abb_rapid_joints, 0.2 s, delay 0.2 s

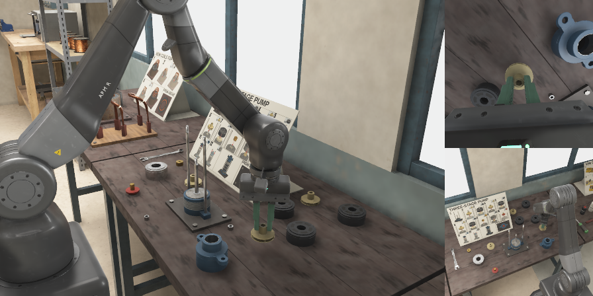R joints 4 47 91 1 42 122, 542 -93 79, 0 0 -100, -80 60 0, 19. Torso joints 472. Base. Camera 32 -769 606, 47 80 -37, 86 -51 0
MoveAbsJ [4.4,47.2,90.5,0.6,42.1,122.1], vmax, fine, tool0;
g_MoveTo 18.6;
Set_torso [472.0];
Set_base [0.0,0.0,0.0];

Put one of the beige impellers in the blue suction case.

MoveAbsJ [3.0,37.9,88.9,0.5,53.1,123.6], vmax, fine, tool0;
g_MoveTo 0.0;
Set_base [0.0,-0.1,0.0];
